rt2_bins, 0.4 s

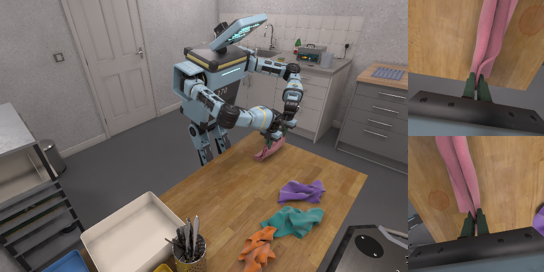R 433 -18 860, -7 0 -100, 100 -1 -7, 7. L 432 169 857, -7 -1 -100, -100 0 7, 7. Base. Camera 941 -1040 1651, -60 58 -54, 71 70 -4

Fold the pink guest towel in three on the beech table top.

0 129 128 127 128 128 128 246 129 128 127 128 128 128 244 128 128 128
